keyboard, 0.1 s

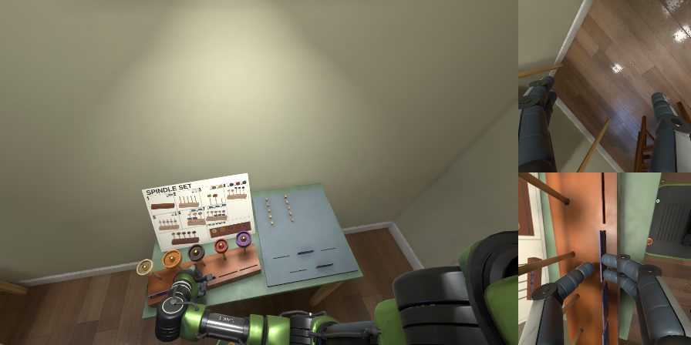R -208 825 195, 15 95 28, 34 22 -92, 11, tips 0 -24 145, 12 5 144, -12 4 144. L -749 890 -111, -33 91 25, 67 42 -61, 126, tips 0 75 145, 12 -74 147, -12 -74 147. Base. Head -9 49. Camera 1716, 0 75 66, 100 0 0

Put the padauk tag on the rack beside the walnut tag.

R> d1 r4 s2 i1 x1
